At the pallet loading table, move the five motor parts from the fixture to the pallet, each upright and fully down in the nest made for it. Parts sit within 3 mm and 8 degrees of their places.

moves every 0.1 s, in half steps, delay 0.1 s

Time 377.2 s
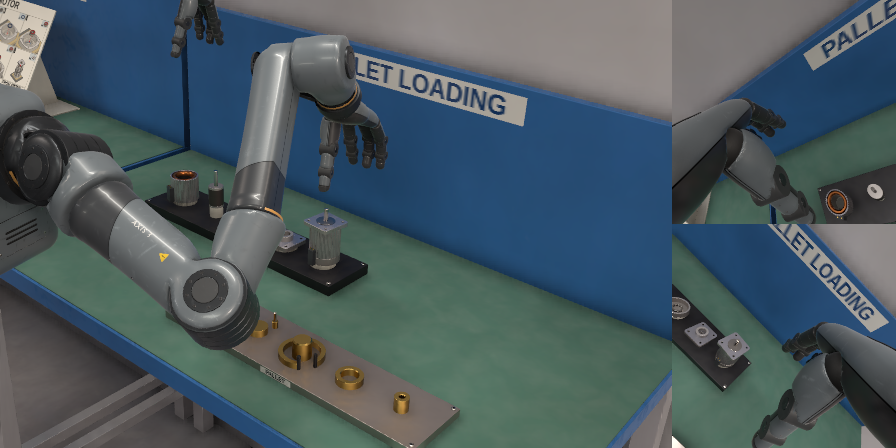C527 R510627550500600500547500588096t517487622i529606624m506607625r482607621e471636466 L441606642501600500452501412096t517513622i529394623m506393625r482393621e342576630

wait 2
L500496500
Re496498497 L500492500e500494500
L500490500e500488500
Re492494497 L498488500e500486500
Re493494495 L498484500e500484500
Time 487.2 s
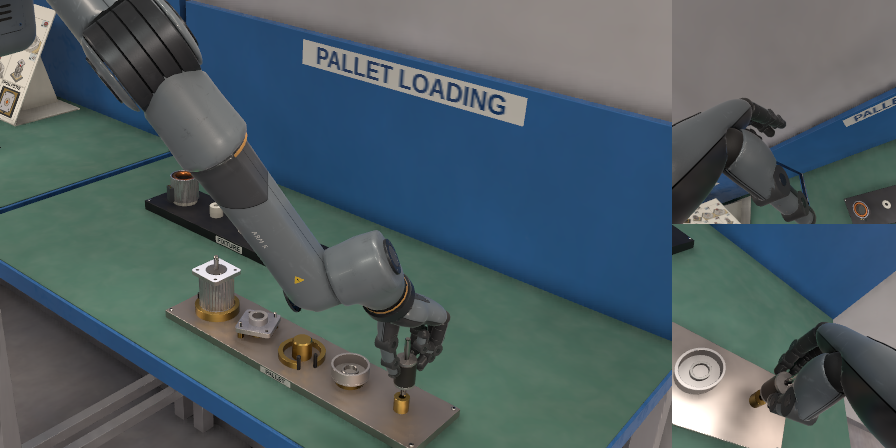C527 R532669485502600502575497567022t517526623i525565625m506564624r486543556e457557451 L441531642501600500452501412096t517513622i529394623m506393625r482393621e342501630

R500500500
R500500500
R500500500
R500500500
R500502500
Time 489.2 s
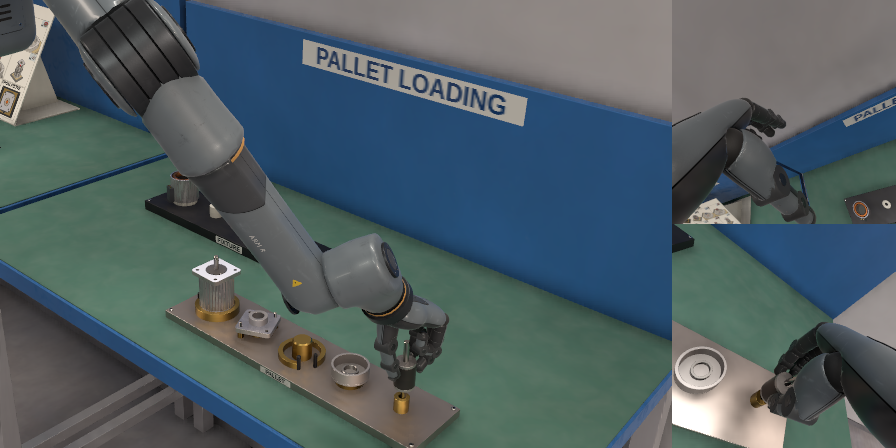C527 R532670485503600502575497567022t516526623i525564625m506564624r486543556e457558451 L441531642501600500452501412096t517513622i529394623m506393625r482393621e342501629

hold
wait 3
R500496502
hold
R498498502502500500500
hold
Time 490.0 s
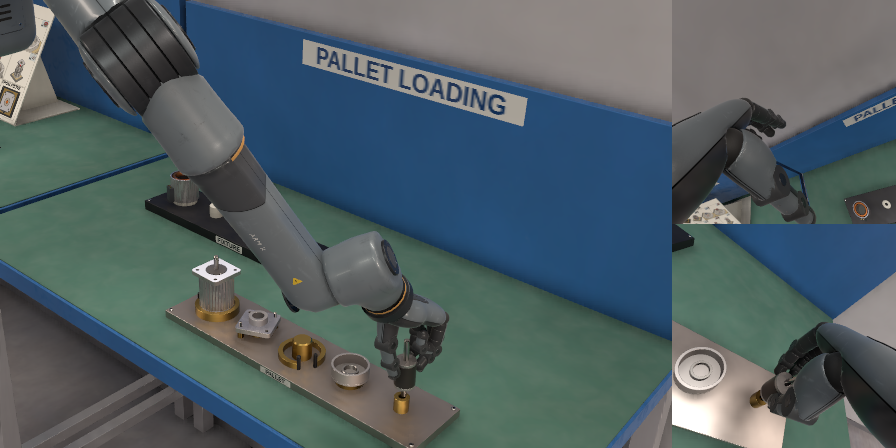C527 R532669485503600501575497567022t516526623i525564625m506564624r486543556e457558450 L441531642501600500452501412096t517513622i529394623m506393625r482393621e342501629

R498498500
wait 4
R500500500
hold
R500500500
R498500500
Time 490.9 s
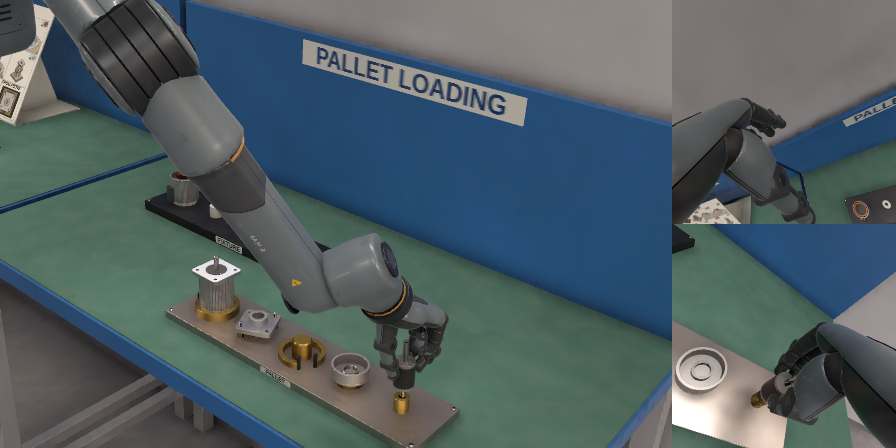C527 R532670485503600502575497567022t516526623i525564625m506564624r486543556e457558450 L441531642501600500452501412096t517513622i529394623m506393625r482393621e342501629

R498500500
hold
hold
R500500500
R502502500
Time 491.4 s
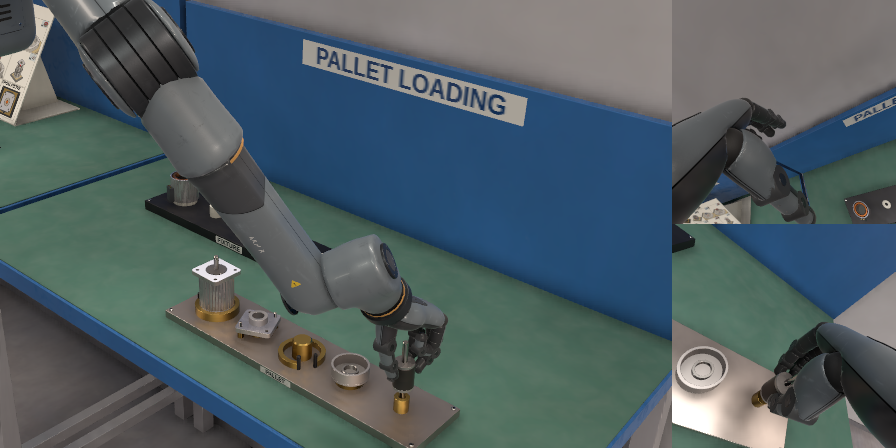C527 R532670485503600502575497567022t516526623i525564625m506564624r486543556e456558450 L441531642501600500452501412096t517513622i529394623m506393625r482393621e342501629

hold
R500500502
R500502502
R500504500
R500504500
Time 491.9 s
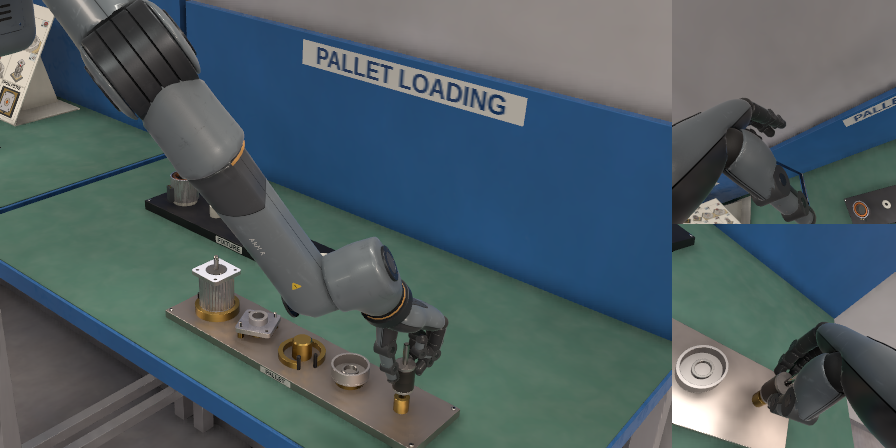C527 R532671485503600502575497567022t516526623i525564625m506564624r486543556e457559451 L441531642501600500452501412096t517513622i529394623m506393625r482393621e342501629

R500504500
R500504500
R500504500
R500502502
R500502502
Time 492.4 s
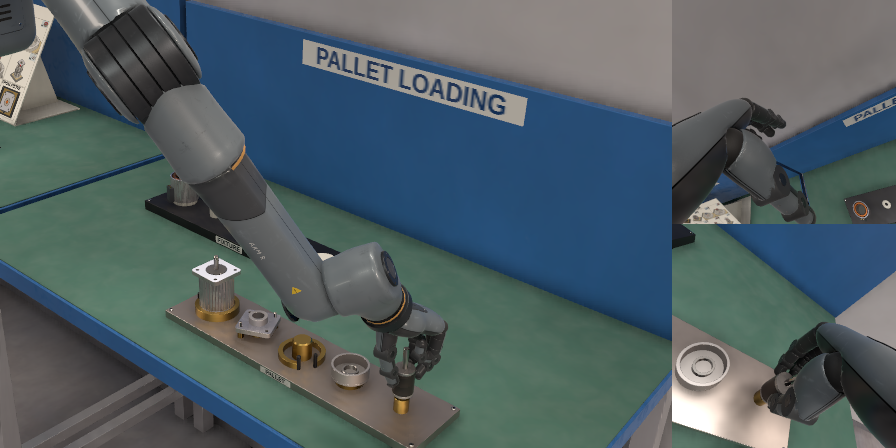C527 R532673485503600502575497567022t516526623i525564625m506564624r486543556e457560452 L441531642501600500452501412096t517513622i529394623m506393625r482393621e342501629

R500504502
R500504500
R500504500t503514497
hold
hold
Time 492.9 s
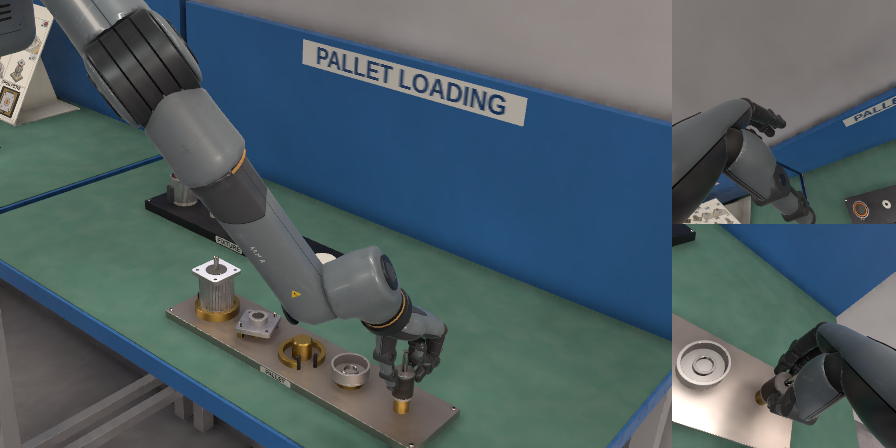C527 R532674485502600502575497567022t517525623i525564625m506564624r486543556e457561452 L441531642501600500452501412096t517513622i529394623m506393625r482393621e342501629

R500500500
hold
R498502502
hold
R500498500
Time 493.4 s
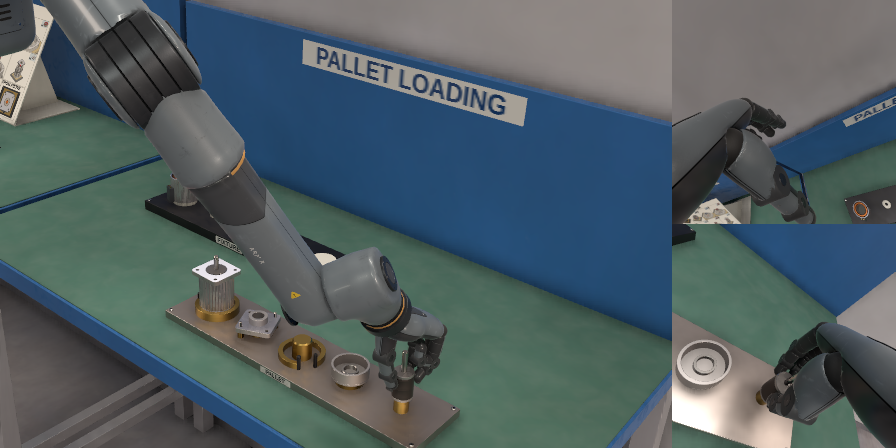C527 R532674485503600502575497567022t517526624i525564625m506564624r486543556e457562452 L441531642501600500452501412096t517513622i529394623m506393625r482393621e342501629

hold
hold
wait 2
Rt500514497m500494498
R500500502t500512497i500494498m500495498
Rt500505499i500497499m500498499
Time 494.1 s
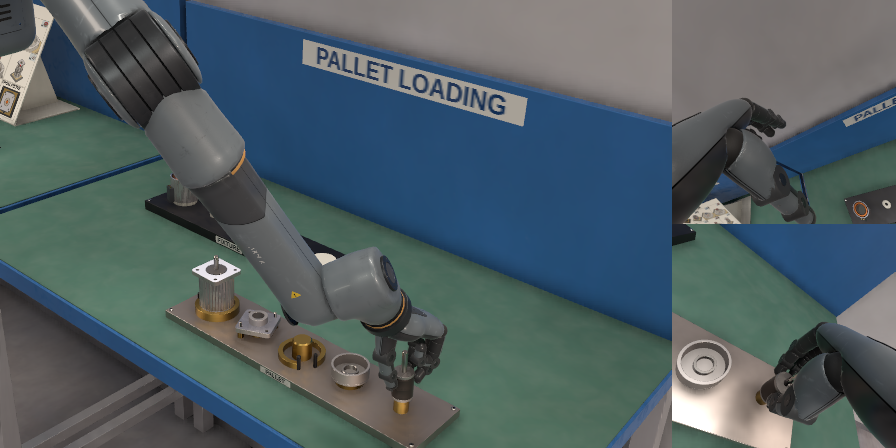C527 R532674485503600502575497567022t517526624i525564625m506564624r486543556e457562452 L441531642501600500452501412096t517513622i529394623m506393625r482393621e342501629

Rt501500500i500501500m500500499
Rt501499500i500501500m500501500
Rt501498500i500502500m500502500
Rt501498500i500502500m500502500
Rt500496500i500505500m500505500
Rt500491500i501511500m500511500r500498504
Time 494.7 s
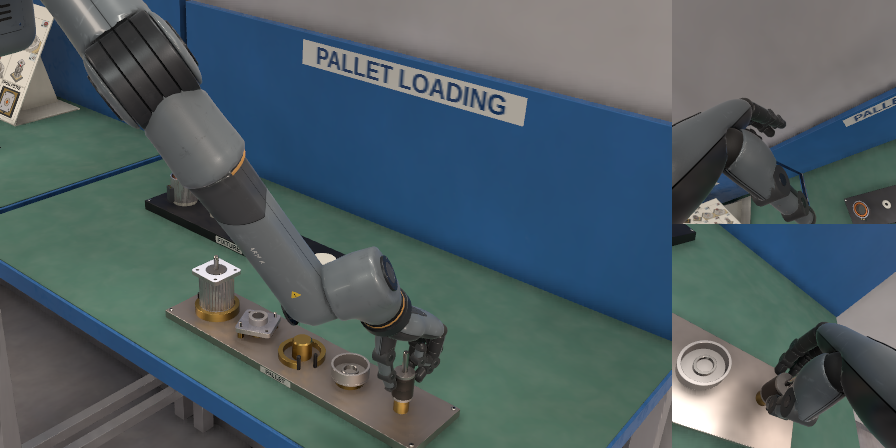C527 R532674485503600502575497567027t518523624i525567625m506567624r486543556e457562452 L441531642501600500452501412096t517513622i529394623m506393625r482393621e342501630

Rt499487500i501515500m500515500r500499505
Rt499484500i502518500m500518500r500499505
Rt500483500i502518500m500518500r500499506
Rt500489500i501512500
Rr500499504
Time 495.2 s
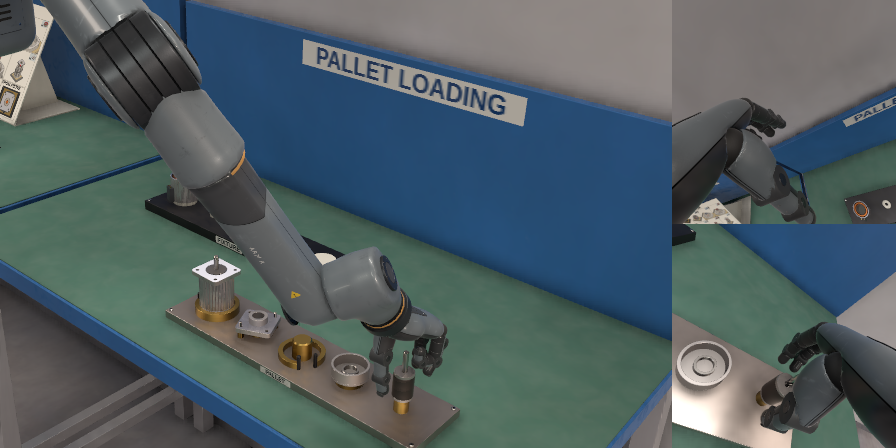C527 R532674485503600502575497567066t517505624i527588625m506587624r487541562e457562452 L441531642501600500452501412096t517513622i529394623m506393625r482393621e342501629

hold
hold
hold
R498492500
R498482500
R500470502
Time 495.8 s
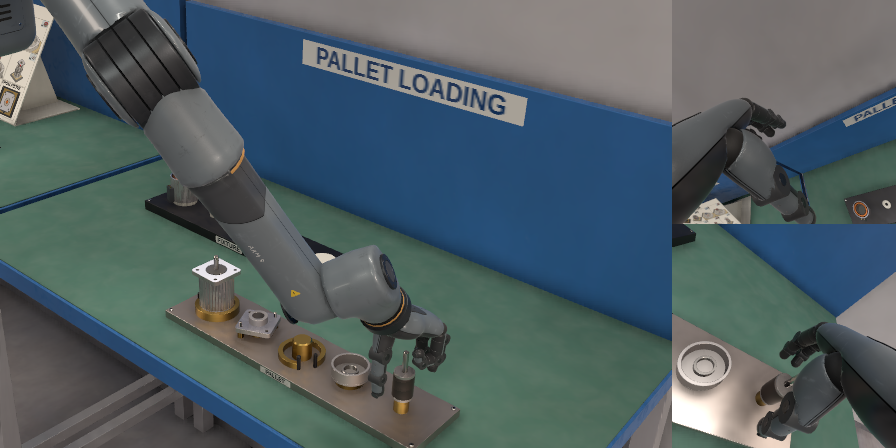C527 R532673485503600502575497567078t517499624i528594625m506594624r487540566e457561452 L441531642501600500452501412096t517513622i529394623m506393625r482393621e342501629

R500460502
R498450500
R497440504
R493444519
R484458536
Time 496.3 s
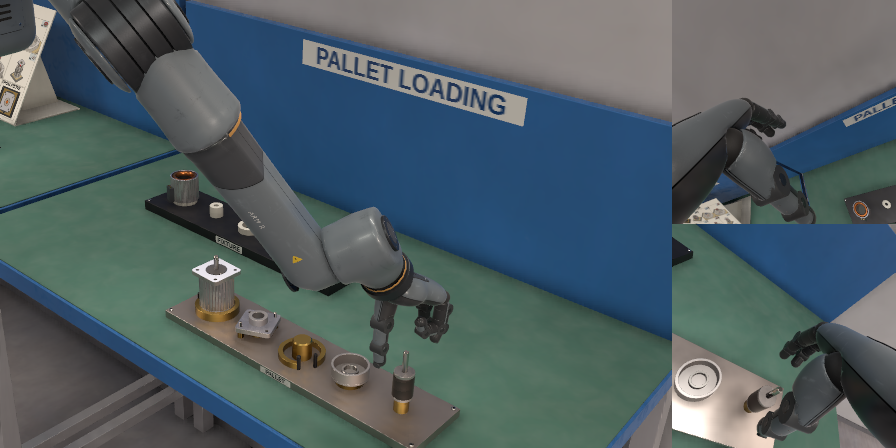C527 R531659487503600502575497567078t517499624i528594625m506594624r487540566e455549447 L441531642501600500452501412096t517513622i529394623m506393625r482393621e342501629

R474476559500502500500
R470490570
R479496551
R493498517
hold
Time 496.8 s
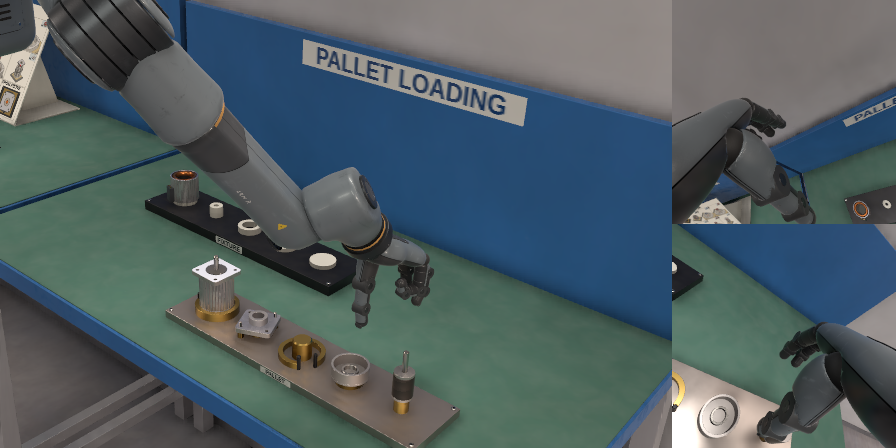C527 R526655500503600502575497566078t517499624i528594625m506594624r487540566e452550445 L441531643501600500452501412096t517513622i529394623m506393625r482393621e342501629

hold
hold
hold
R498500500
R498502500
hold
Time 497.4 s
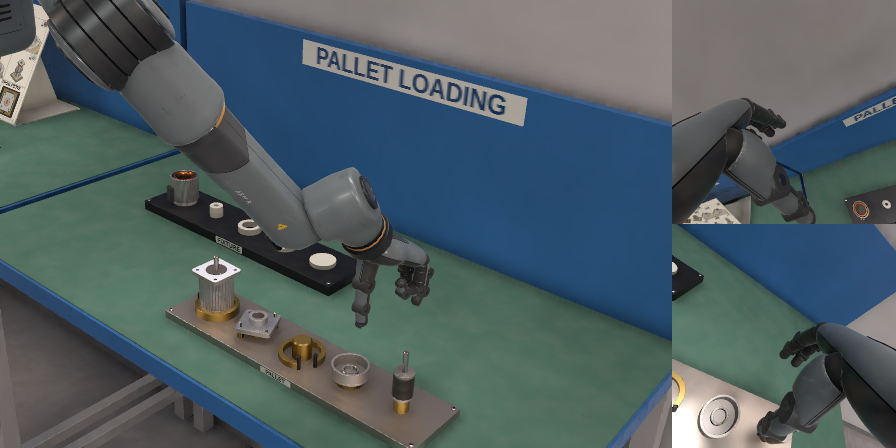C527 R526655499503600502575497566078t517499624i528594625m506594624r487540566e452550445 L441531642501600500452501412096t517513622i529394623m506393625r482393621e342501629

hold
hold
R483498540500506500500
R466496582500512502500
R462494599500514500500
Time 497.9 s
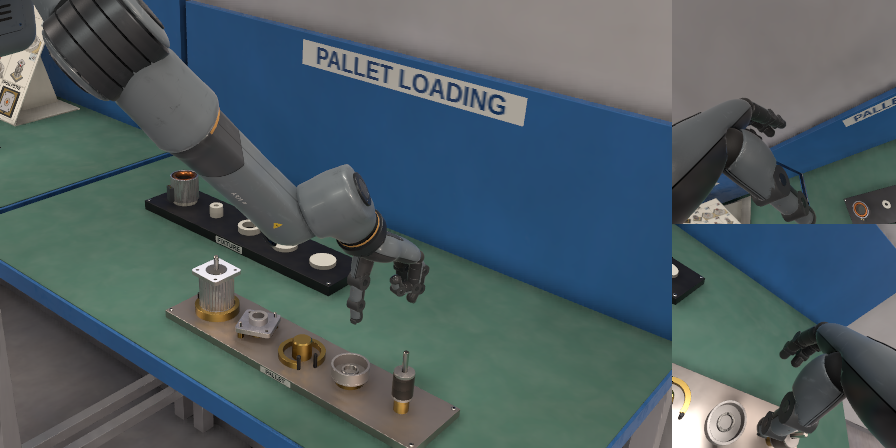C527 R523656505503600502577497564078t517499624i528594625m506594624r487540566e450552445 L441531642500600500452501412096t517513622i529394623m506393625r482393621e342501629

R462496597500514500500
R463494593500514500500
R464492594500512500500e496558526
R463494591500512502500
R461496593500514502500
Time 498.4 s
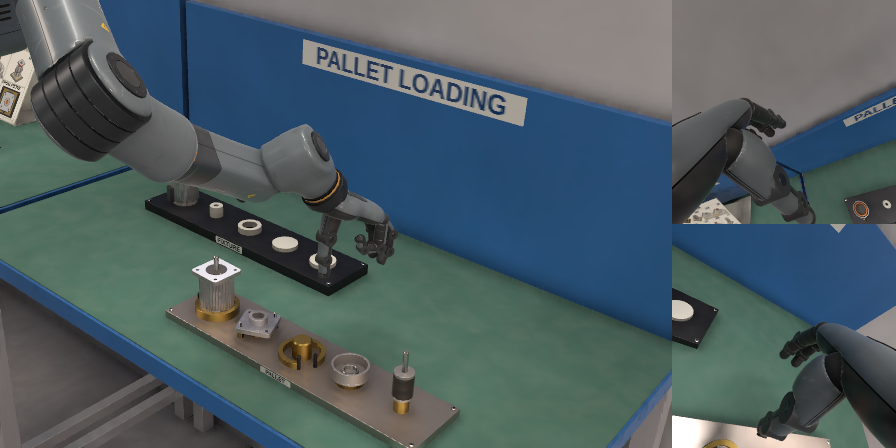C527 R513654530503600501585497553078t517499624i528594625m506594624r487540566e445570449 L441531642501600500452501412096t517513622i529394623m506393625r482393621e342501629

R458496595500514500500
R458494596500512500500
R458494595500512500500
R457496590500514500500e506554562
R450500585500514502500
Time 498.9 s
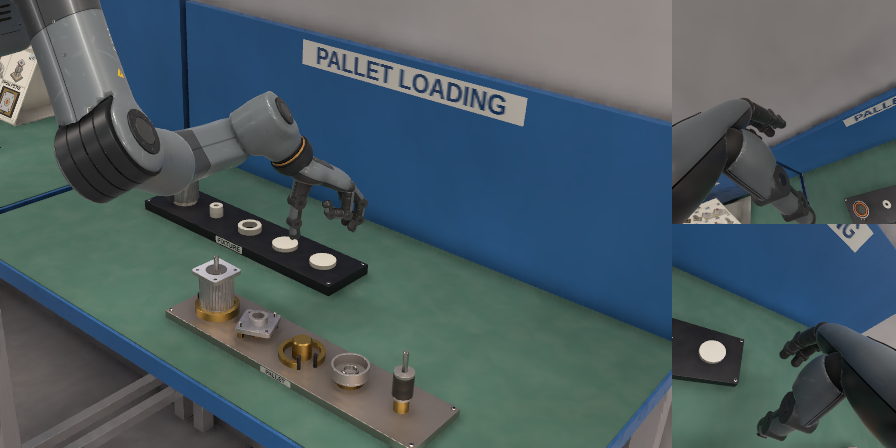C527 R501653556502600501591498542078t517499624i528594625m506594624r487540566e445587462 L441531642501600500452501412096t517513622i529394623m506393625r482393621e342501629

R440504581500512502500
R435506578500512500500
R433504578500514500500
R432506580500514500500e484542576
R434508580500512500500e485536581
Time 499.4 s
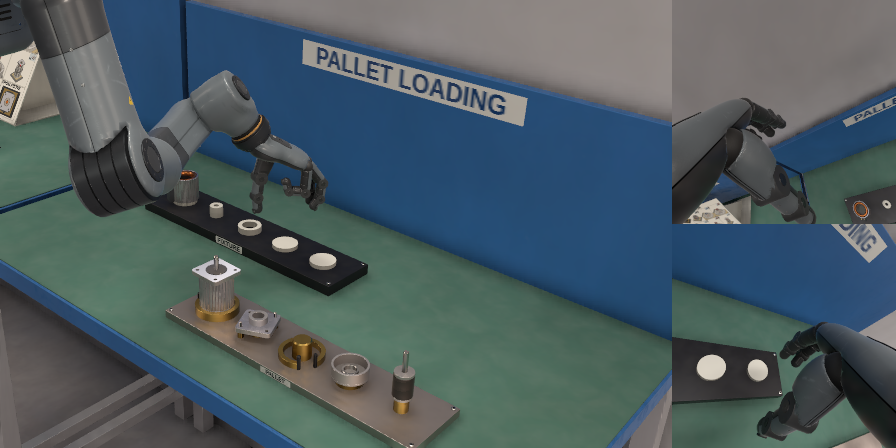C527 R482654580502600500596498528078t517499624i528594625m506594624r487540566e441603485 L441531642501600500452501412096t517513622i529394623m506393625r482393621e342501629

R436506579500512502500e481532582
R439504577500512502500e478526584
R439506575500514500500e476520583
R435508578500514500500e474516587
R435508578500512502500e476508587
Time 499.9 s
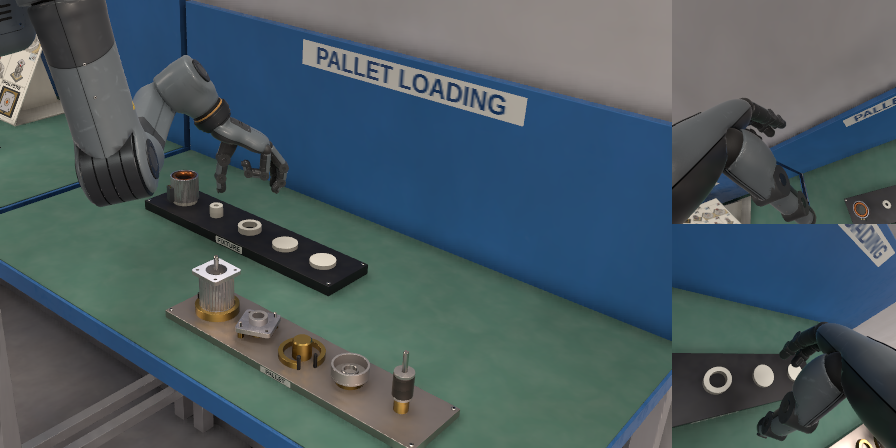C527 R467656599501600500599499517078t517499624i528594625m506594624r487540566e436609503 L441531642500600500452501412096t517513622i529394623m506393625r482393621e342501629

R436506579500512502500e498498589
R436504579500514500500e518488590
R437504577500514500500e519482592
R439504575500512502500e495480592
R443504574500512502500e469478588
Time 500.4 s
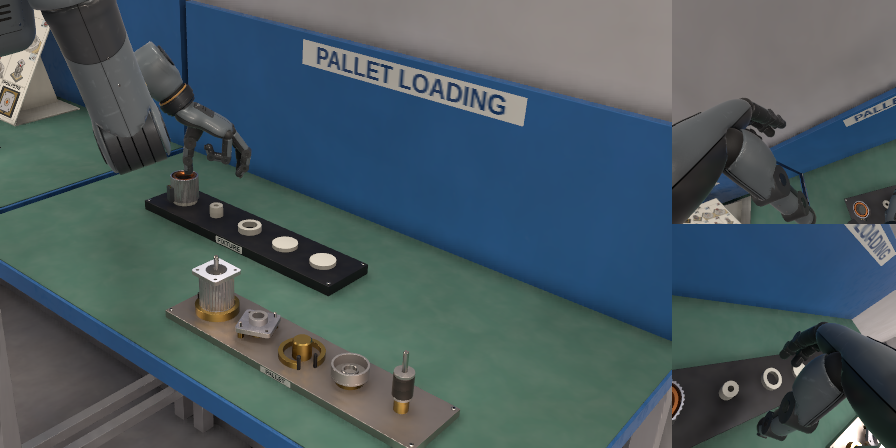C527 R449657620501600499600499505078t517499624i528594625m506594624r487540566e436608528 L441531642501600501452501412096t517513622i529394623m506393625r482393621e342501629

R446506570500510502500e461476581
R449508565502506500500e464472573
R456512556502502500500e480470564
R464518545e495468558
R478524533e499472546
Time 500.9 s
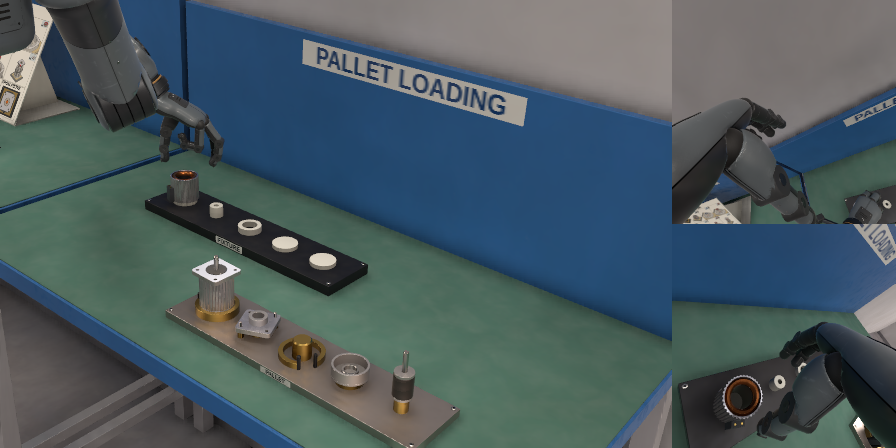C527 R435661638501600499600499498078t517499624i528594625m506594624r487540566e427599552 L441531643501600500452501412096t517513622i529394623m506393625r482393621e342501629

R486526526e496474538
R491520517e498482526
R494512509e499490516
R495506503e499496508
Re502500502
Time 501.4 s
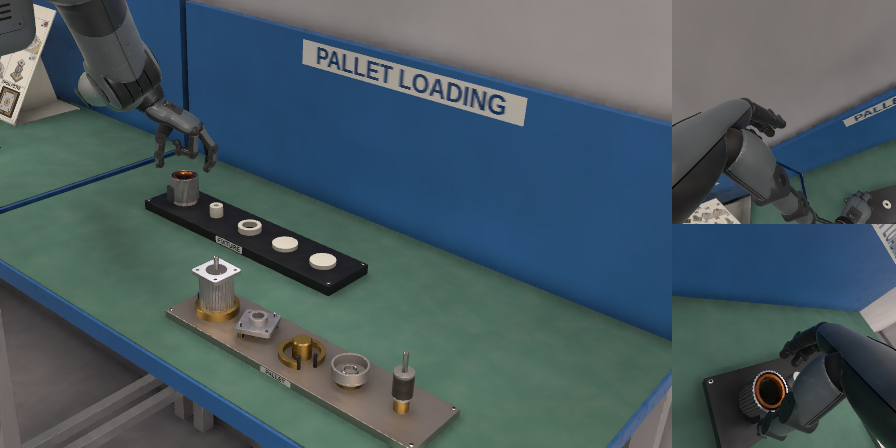C527 R432666643500600499600500498078t517499624i528594625m506594624r487540566e426594559 L441531643501600500452501412096t517513622i529394623m506393625r482393621e342501630

hold
hold
R500500500
hold
hold
R498510500
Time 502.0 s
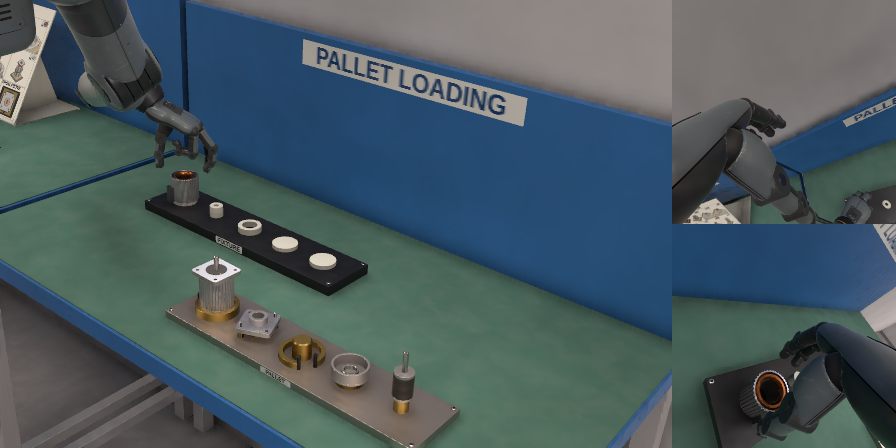C527 R432666643500600500600500498078t517499624i528594625m506594624r487540566e427594559 L441531642501600500452501412096t517513622i529394623m506393625r482393621e342501630

R498520500
R500526500e498490512
R500528500500502500500e501486516
R500528500e495488515
R498522500e490494511
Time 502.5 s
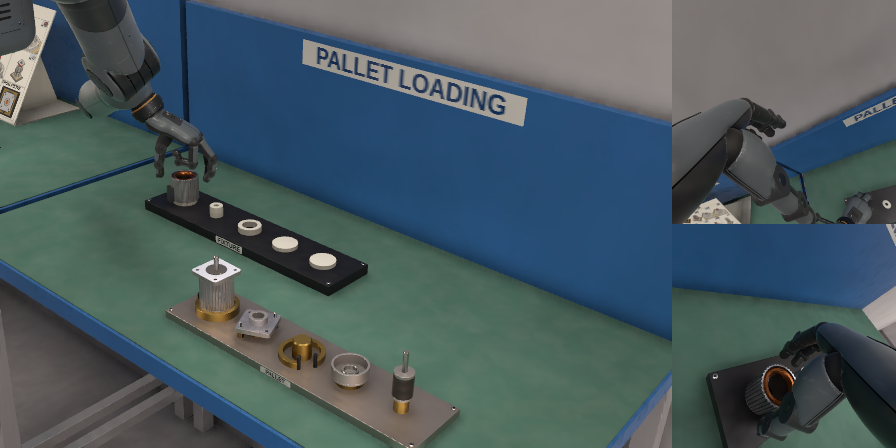C527 R432672643500600499600500497078t517499624i528594625m506594624r487540566e426592561 L441531642501600500452501412096t517513622i529394623m506393625r482393621e342501630

R500512500e495496505
hold
R500500500
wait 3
Rt500505500i500495500m500494500
Rt500510500i499489500m500488500
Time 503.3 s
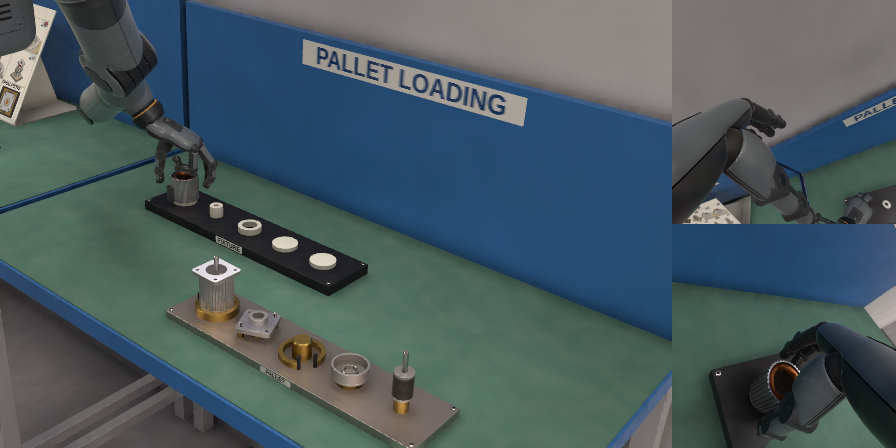C527 R432674643500600500600500497078t517499624i528594625m506594624r487540566e424591563 L441531642501600500452501412096t517513622i529394623m506393625r482393621e342501630

Rt500511500i499489500m500488500
Rt500511500i499489500m500488500
Rt500510500i499494500m500495500
Rt500508500i500495500m500501500
Rt500500499i500499500m500499500
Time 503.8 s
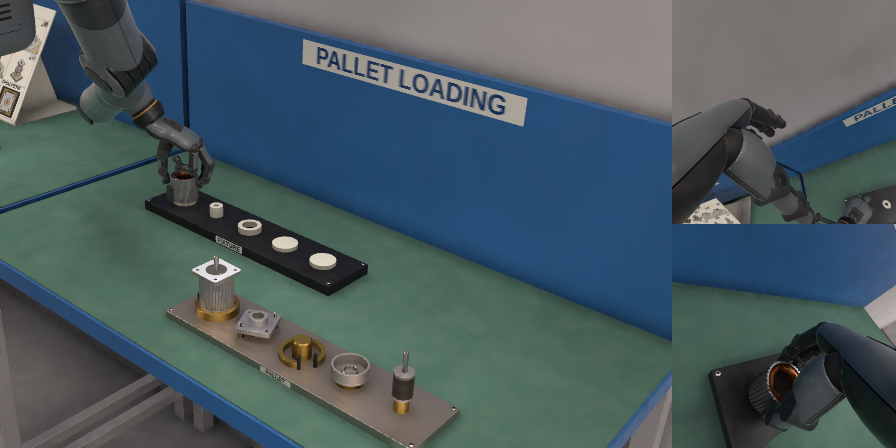C527 R432674643500600500600500497051t517513624i527580625m506582625r487540566e424591563 L441531642501600500452501412096t517513622i529394623m506393625r482393621e342501630

Rt501506499i500495499m500494499r500500498
Rt501513498i499492499m500490498r500500497
Rt501517498i499491499m500490498
Rt501519498i499489499m500489498r500500497
Rr500500497
hold
Rr500500497
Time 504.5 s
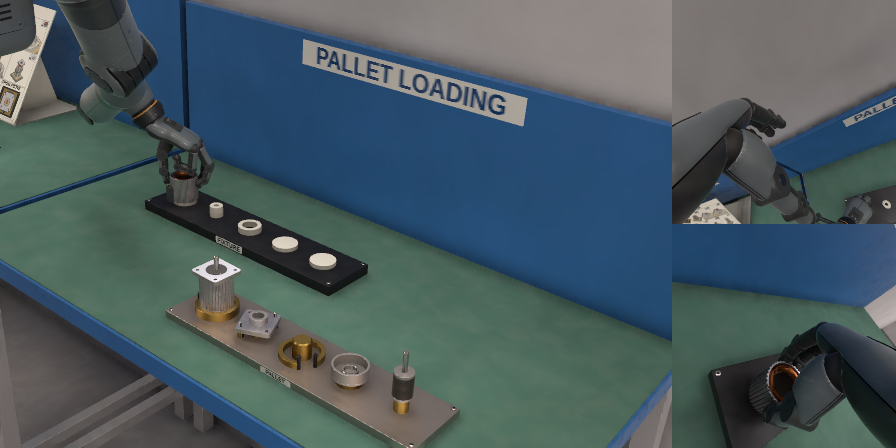C527 R432674643500600500600500497048t517514624i526578625m506579624r487540562e424591563 L441531642501600500452501412096t517513622i529394623m506393625r482393621e342501630

hold
hold
R500494500r500501498
R500490500
R500484500e520500499
R500482500t502519497r500501499e525498498
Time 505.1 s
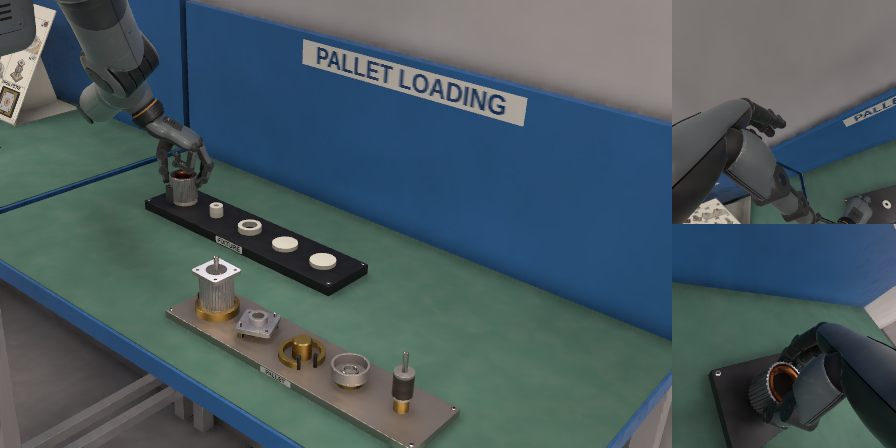C527 R432673643500600499600500497048t517513624i526578625m506578625r487541558e426591562 L441531643501600500452501412096t517513622i529394623m506393625r482393621e342501629

R502480498e521500497
R500476498
R501478496
R500484498
hold
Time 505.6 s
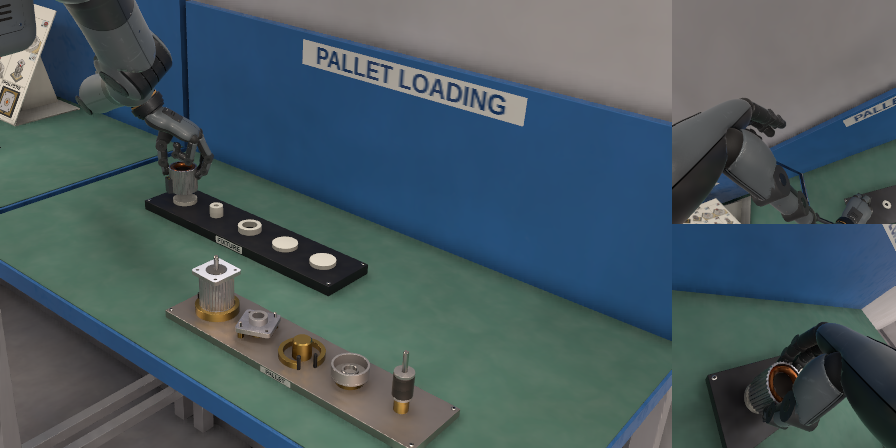C527 R432669643500600500600500497048t517513624i526578625m506578625r487542557e430592561 L441531643501600500452501412096t517513622i529394623m506393625r482393621e342501629

hold
hold
R499496496
R502494490
R505494485
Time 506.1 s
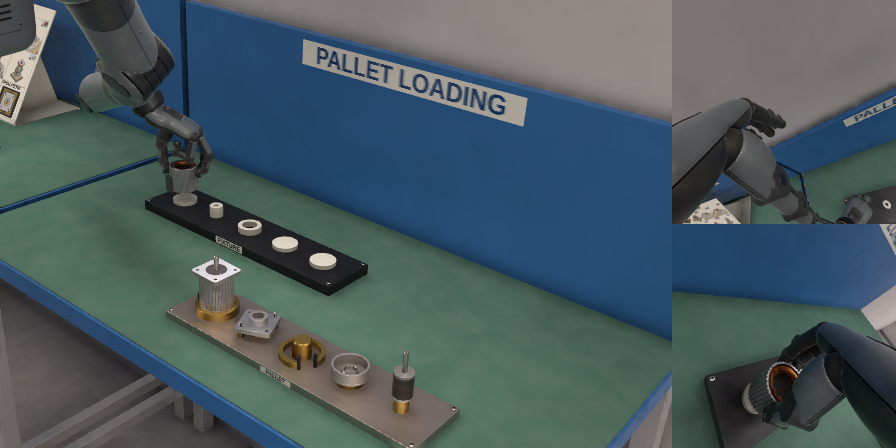C527 R432668642500600500600500497048t517513624i526578625m506578625r487542557e431593560 L441531643501600500452501412096t517513622i529394623m506393625r482393621e342501629

R505494481
R508494475500496500500
R509494471500494500500
R514494466500490500500
R518492462500486500500
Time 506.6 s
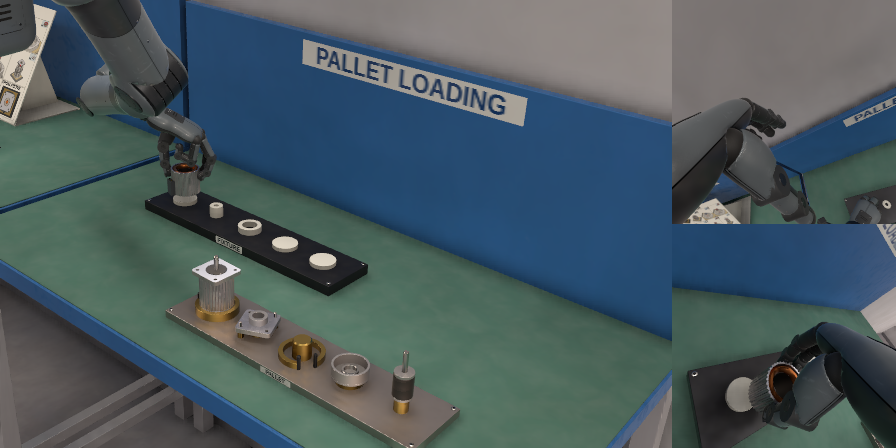C527 R435667635500600500600500502048t517513624i526578625m506578625r487542557e439596552 L441531643501600500452501412096t517513622i529394623m506393625r482393621e342501629

R525492459500484500500
R527494458500484500500e550504451
R531496456500484500500e550500451
R531496458500482500500e548498451
R531496456500482500500
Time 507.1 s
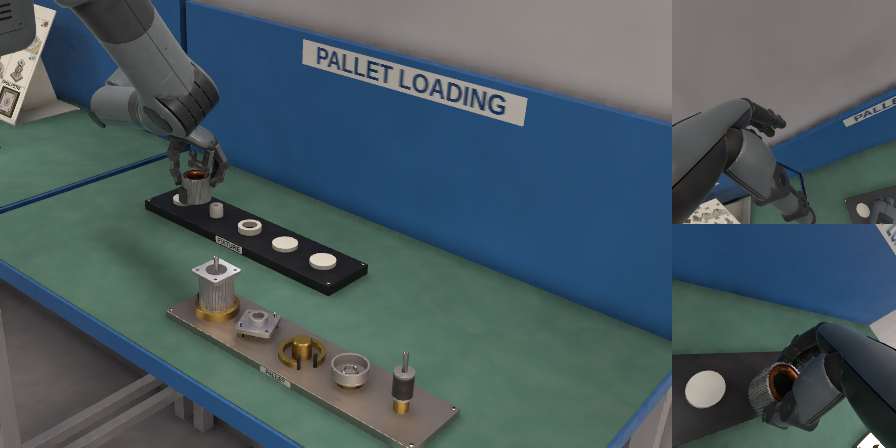C527 R443666624500600500598500518048t517513624i526578625m506578625r487542557e452598538 L441531643501600500452501412096t517513622i529394623m506393625r482393621e342501630

R533496457500482500500
R538496454498482500500
R538496452498480500500
R538496452500480500500e546478443
R536498453500482500500e546474445
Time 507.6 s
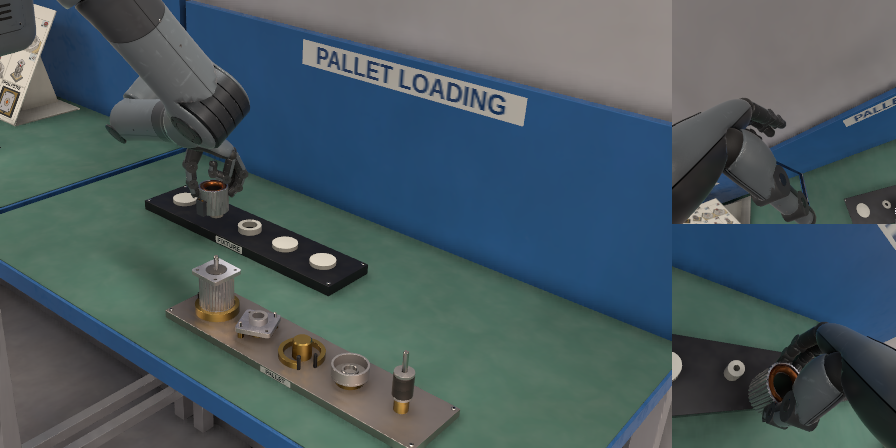C527 R452666613501600500594500534048t517513624i526578625m506578625r487542557e462596526 L441531643501600500452501412096t517513622i529394623m506393625r482393621e342501630

R536498453500482500500e541472446
R536498451500480500500e538468443
R536498451500480500500e533464445
R536498451500480500500e531462446
R536498451500482500500e531460448
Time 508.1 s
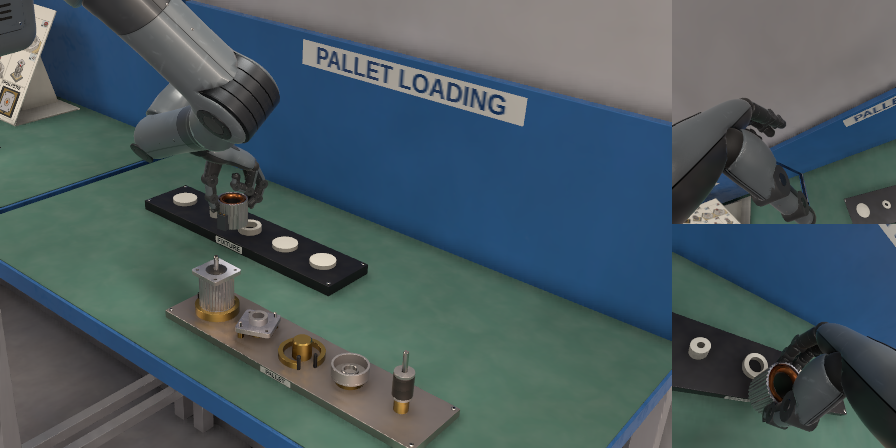C527 R463666598501600500585499552048t517513624i526578625m506578625r487542557e474586508 L441531643501600500452501412096t517513622i529394623m506393625r482393621e342501630

R538498452500482500500e528458452
R536496453500482500500e524456455
R534496455500480500500e521454457
R534498453500480500500e519454459
R536500451500482500500e517454460
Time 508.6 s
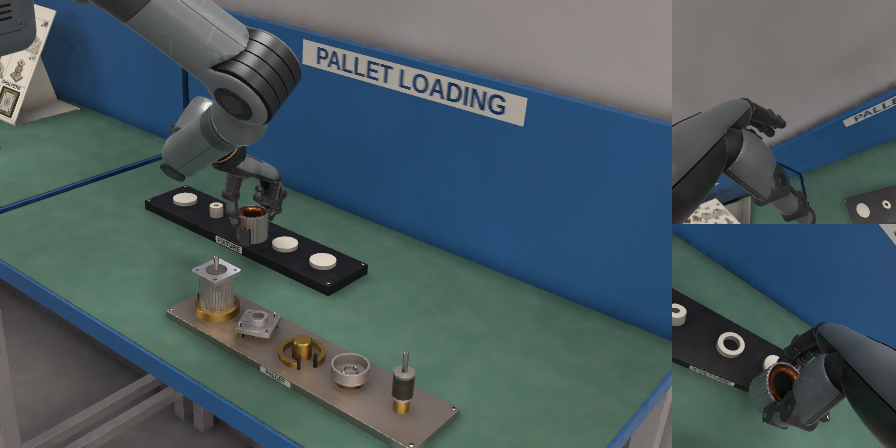C527 R473667586501600500575499567048t517513624i526578625m506578625r487542557e481574496 L441531643501600500452501412096t517513622i529394623m506393625r482393621e342501630

R538498452500482500500e514452464
R538496454500480500500
R538496454500480500500
R541498450500482500500
R538496452500482500500
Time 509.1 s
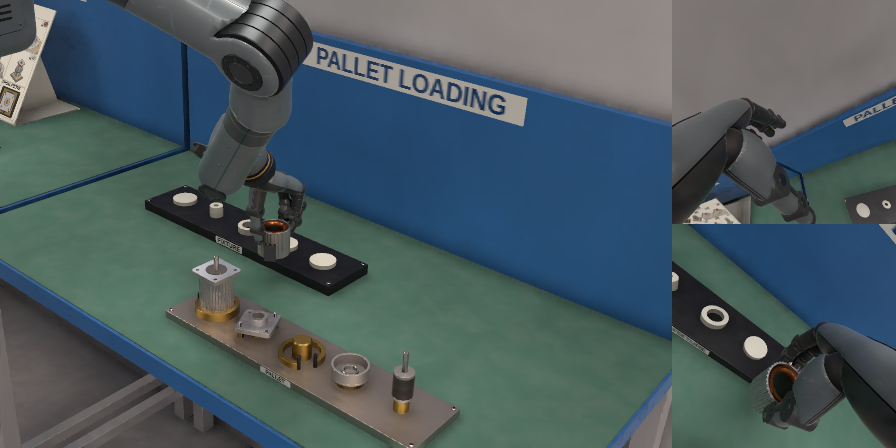C527 R485667573501600500561499579048t517513624i526578625m506578625r487542557e483562487 L441531642501600500452501412096t517513622i529394623m506393625r482393621e342501629

R536496453500482502500
R534496453500480500500
R533496449500480500500
R529496448500482500500
R525496445500482500500
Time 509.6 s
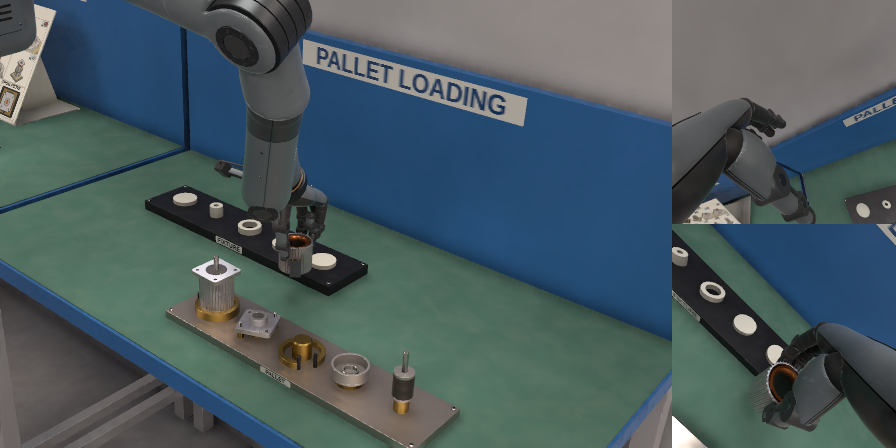C527 R494666560501600500546499589048t517513624i526578625m506578625r487542557e482554478 L441531643501600500452501412096t517513622i529394623m506393625r482393621e342501629

R517498446502480500500
R513500443500480500500
R510500439500482500500
R510496439500486500500
R510494437500492500500
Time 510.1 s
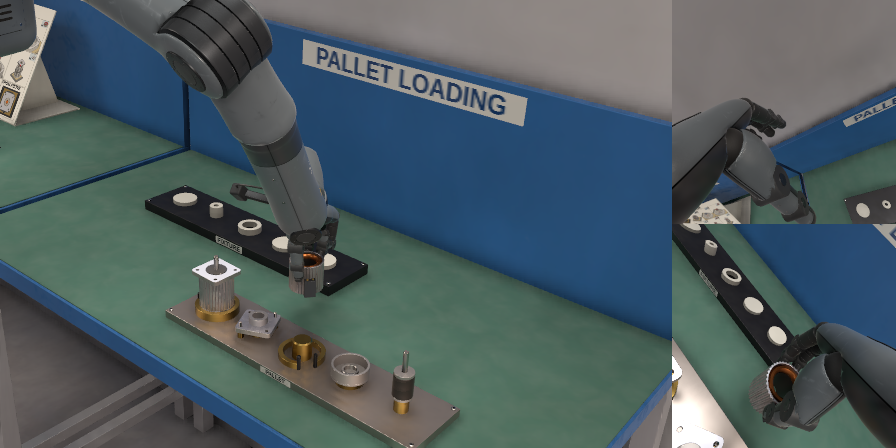C527 R498667546500600501531499595048t517513624i526578625m506578625r487542557e473558466 L441531643500600500452500412096t517513622i529394623m506393625r482393621e342501629

R509494445
R507498446
R507498446
R504498448
R500500451
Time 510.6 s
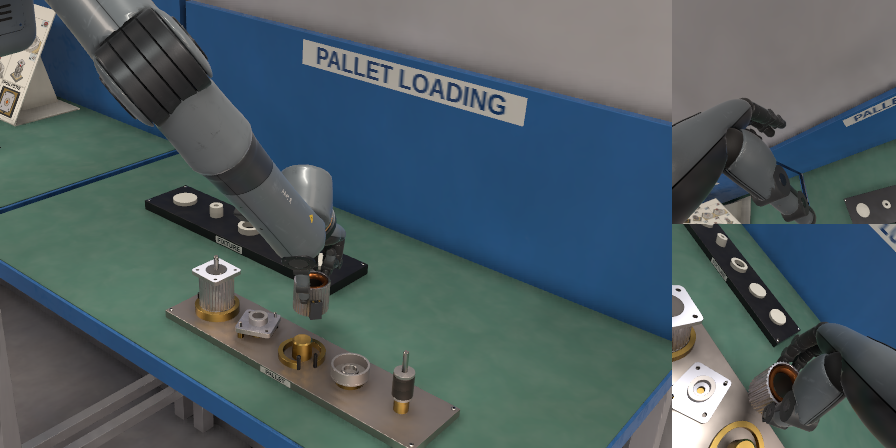C527 R500667530500600501529499596048t517513624i526578625m506578625r487542557e459562454 L441531642500600500452501412096t517513622i529394623m506393625r482393621e342501629

R493500456e461510479
R490500460e463506480
R488500464
R489500468
R490500474
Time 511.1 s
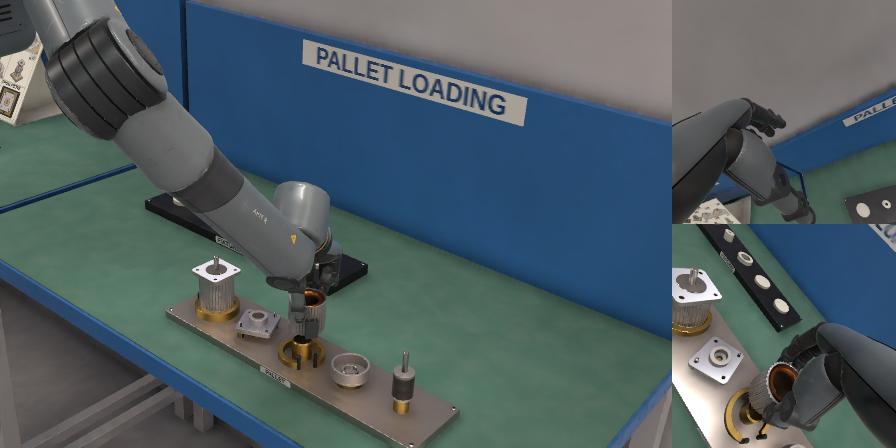C527 R498667519500600501529499596048t517513624i526578625m506578625r487542557e449563448 L441531642500600500452501412096t517513622i529394623m506393625r482393621e342501629

R493502479
R496500487
R497498491
hold
R498498500
